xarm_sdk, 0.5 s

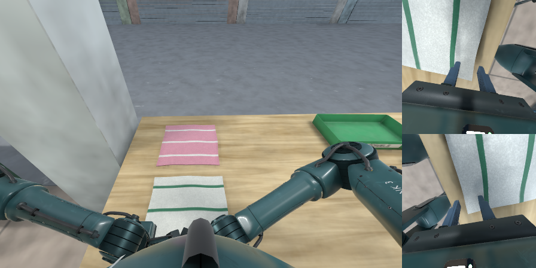R 219 -48 830, 7 1 -100, 100 0 7, 42. L 218 142 830, 8 -1 -100, -100 2 -8, 40. Base. Head 0 42. Camera 113 0 1382, 74 0 -67, 0 -100 0
right.set_servo_cartesian([219.3, -48.4, 830.4, 176.2, -0.5, 89.8])
right.set_gripper_position(322)
left.set_servo_cartesian([218.3, 142.1, 829.7, -175.6, -0.4, -90.9])
left.set_gripper_position(312)
base.move(0.0, 0.0, 0.0)
head.move(-0.1, 42.1)

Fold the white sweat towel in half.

right.set_servo_cartesian([222.5, -48.3, 820.1, 176.2, -0.5, 89.2])
left.set_servo_cartesian([219.7, 141.1, 818.2, -176.1, -0.4, -90.4])
base.move(0.2, 0.1, 0.0)
